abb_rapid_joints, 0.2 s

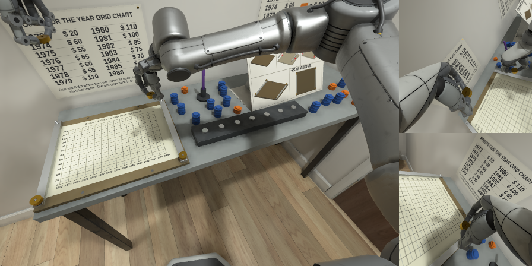R joints 98 39 -85 110 69 -54 57, 621 93 937, 0 0 -100, 71 70 0, 10, tips 17 32 121, 19 68 123, 7 48 68, -11 47 60. L joints 109 89 -81 118 96 -68 41, 600 302 1123, 0 0 -100, -96 27 0, 11, tips 17 -32 122, 18 -70 124, 7 -48 69, -11 -47 60. Torso joints 577. Base. Camera 134 -7 1275, 67 -8 -74, -12 -99 0
T_ROB_R: MoveAbsJ [98.1,39.2,-85.0,109.5,68.8,-53.5,57.3], vmax, fine, tool0;
T_ROB_R: g_MoveTo 9.8;
T_ROB_R: Set_thumb [16.7,32.2,121.4];
T_ROB_R: Set_index [18.9,68.0,123.4];
T_ROB_R: Set_middle [6.9,48.3,68.2];
T_ROB_R: Set_ring [-10.8,46.9,60.2];
T_ROB_L: MoveAbsJ [109.4,88.5,-81.4,118.3,96.2,-67.8,41.3], vmax, fine, tool0;
T_ROB_L: g_MoveTo 10.5;
T_ROB_L: Set_thumb [16.7,-32.3,122.2];
T_ROB_L: Set_index [17.9,-69.6,123.7];
T_ROB_L: Set_middle [7.0,-48.5,68.7];
T_ROB_L: Set_ring [-10.8,-46.7,60.4];
Set_torso [576.9];
Set_base [0.0,0.0,0.0];

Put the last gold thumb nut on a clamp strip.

T_ROB_R: MoveAbsJ [98.0,38.5,-85.1,107.4,69.3,-53.5,56.5], vmax, fine, tool0;
T_ROB_R: g_MoveTo 0.0;
T_ROB_R: Set_thumb [17.7,42.1,118.5];
T_ROB_R: Set_index [20.2,57.6,119.2];
T_ROB_R: Set_middle [6.9,47.8,68.6];
T_ROB_R: Set_ring [-10.8,46.3,60.3];
T_ROB_L: MoveAbsJ [108.4,89.2,-81.6,117.3,96.2,-67.2,39.5], vmax, fine, tool0;
T_ROB_L: g_MoveTo 0.0;
T_ROB_L: Set_thumb [17.2,-38.1,120.9];
T_ROB_L: Set_index [18.8,-63.6,121.5];
T_ROB_L: Set_middle [7.0,-48.5,68.2];
T_ROB_L: Set_ring [-10.8,-46.7,60.3];
